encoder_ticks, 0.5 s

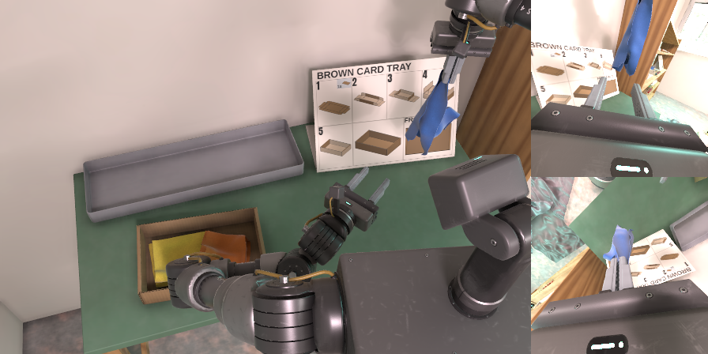R joints 140 0 -132 68 -76 61 157, 564 -122 467, 0 0 -100, 19 98 0, 2. L joints 37 35 -84 140 42 -39 -161, 454 28 271, 74 -68 4, -68 -74 0, 44. Torso joints 803. Base. Camera -242 295 1203, 61 -2 -79, -6 -100 -2
3640,2048,544,2826,1185,2737,3838,2,2473,2442,1094,3640,2524,1605,212,44,803,0,0,2048

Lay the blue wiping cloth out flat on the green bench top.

3640,2044,541,2821,1183,2741,3838,2,2478,2294,1141,3565,2566,1500,129,33,802,0,0,2048
